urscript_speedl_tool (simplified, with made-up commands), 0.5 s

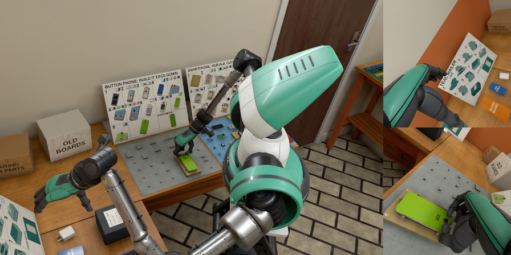R 90 1252 1262, 2 100 -9, -90 -2 -44, 7, tips 18 31 106, 18 62 108, 6 44 67, -10 42 58, -22 41 53. L -243 805 601, 0 100 0, 100 0 -9, 96, tips 15 12 123, 21 -106 124, 4 -106 125, -13 -107 122, -28 -104 102. Base. Camera 2098, 7 64 76, 99 -11 0

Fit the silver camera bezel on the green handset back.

right: speedl(in_tool([0.001, 0.000, -0.010, 0.00, 0.00, 0.00]), a=5)
right: rq_move(234)
right: set_thumb([0.000, 0.000, 0.000])
right: set_index([0.000, 0.000, 0.000])
right: set_middle([0.000, -0.002, 0.011])
right: set_ring([0.000, -0.004, 0.005])
right: set_little([0.001, -0.004, 0.004])
left: speedl(in_tool([0.000, 0.000, 0.000, 0.00, 0.00, 0.00]), a=5)
left: rq_move(0)
left: set_thumb([0.000, 0.000, 0.000])
left: set_index([0.000, 0.000, 0.000])
left: set_middle([0.000, 0.000, 0.000])
left: set_ring([0.000, 0.000, 0.000])
left: set_little([0.000, 0.000, 0.000])
set_base([0.000, 0.000, 0.000])
